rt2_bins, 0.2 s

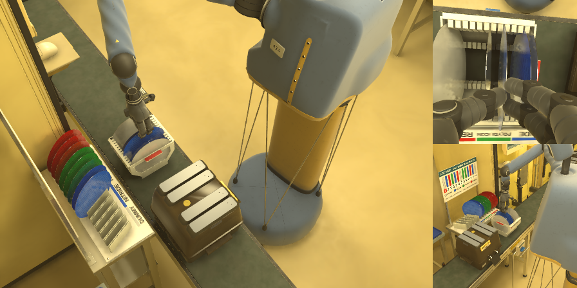R 570 -359 240, 1 8 -100, 18 98 8, 0, tips 0 -9 176, 15 9 177, -15 8 177. Base. Camera 1188 581 1811, -41 -36 -84, -68 73 2

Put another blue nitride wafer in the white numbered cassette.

0 128 128 122 128 128 128 255 128 128 128 128 128 128 128 128 128 128 128 128
